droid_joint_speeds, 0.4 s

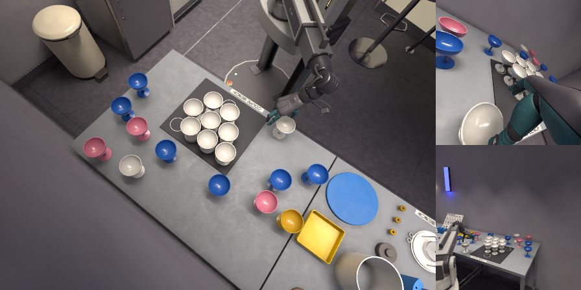R joints -61 97 121 -36 -87 75, 449 510 140, 0 0 -100, 97 -26 1, 93, tips 15 -10 122, 24 104 119, 6 104 123, -9 31 79, -18 32 70. Torso joints 630. Base. Camera 940 718 981, -22 -27 -94, -85 52 5

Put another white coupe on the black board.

[-0.11, -0.06, 0.003, -0.01, 0.03, 0.07, 0.00, 0.000, 0.000, 0.000, 0.000, 0.000, 0.000, 0.000, 0.000, 0.000, 0.000, 0.000, 0.000, 0.000, 0.000, 0.000, 0.000, 0.000, 0.000, 0.000]
